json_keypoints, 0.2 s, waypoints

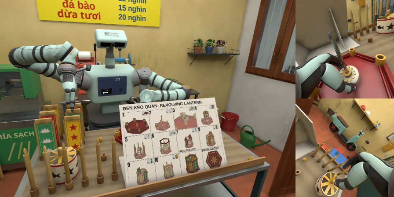R 549 -238 268, 0 -1 -100, 100 -8 0, 21, tips 13 16 104, 13 63 105, 5 36 62. L 424 55 45, -1 -45 -89, -100 0 1, 49, tips 13 -9 105, 17 -71 105, 4 -70 105. Base. Camera 1193 -221 510, -87 37 -33, 39 92 3
{"right": {"points": [548.6, -237.4, 387.9, 528.1, -236.4, 267.9, 569.2, -239.9, 267.9], "thumb": [12.5, 15.7, 104.4], "index": [12.6, 62.8, 105.3], "middle": [5.4, 36.4, 62.0]}, "left": {"points": [424.9, 109.2, 152.6, 389.6, 55.1, 45.8, 458.4, 55.2, 45.2], "thumb": [12.5, -9.3, 104.5], "index": [17.4, -71.0, 105.3], "middle": [3.6, -70.4, 105.3]}, "base": [0.0, 0.0, 0.000]}

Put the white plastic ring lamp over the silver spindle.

{"right": {"points": [548.7, -237.6, 387.8, 528.1, -236.6, 267.8, 569.5, -240.1, 267.8], "thumb": [12.7, 15.6, 104.4], "index": [12.5, 62.7, 105.2], "middle": [5.4, 36.4, 62.2]}, "left": {"points": [424.9, 109.7, 148.6, 397.1, 55.7, 41.7, 451.2, 55.8, 41.3], "thumb": [14.3, -29.2, 101.5], "index": [16.9, -59.0, 104.3], "middle": [4.1, -64.5, 104.3]}, "base": [0.0, -0.1, 0.000]}
